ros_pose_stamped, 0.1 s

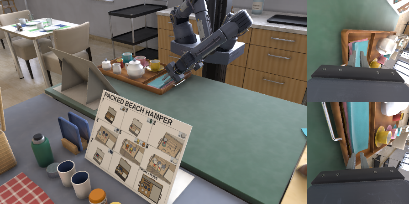R 325 31 70, 0 -69 -72, 1 -72 69, 14. L 534 32 70, 1 -69 -72, 0 -72 69, 12. Base. Camera 1587 843 711, -65 -56 -51, -64 77 -3
right_pose: {position: {x: 0.3250, y: 0.0311, z: 0.0696}, orientation: {x: 0.929, y: 0.004, z: 0.001, w: 0.371}}
right_gripper: {position: 0.0142}
left_pose: {position: {x: 0.5336, y: 0.0318, z: 0.0700}, orientation: {x: 0.928, y: 0.001, z: 0.005, w: 0.372}}
left_gripper: {position: 0.0120}
base: {forward: 0.0000, left: 0.0000, turn_left: 0.000}

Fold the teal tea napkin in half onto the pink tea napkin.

right_pose: {position: {x: 0.3248, y: 0.0430, z: 0.0839}, orientation: {x: 0.948, y: 0.004, z: 0.000, w: 0.318}}
right_gripper: {position: 0.0220}
left_pose: {position: {x: 0.5334, y: 0.0426, z: 0.0841}, orientation: {x: 0.948, y: 0.001, z: 0.004, w: 0.319}}
left_gripper: {position: 0.0220}
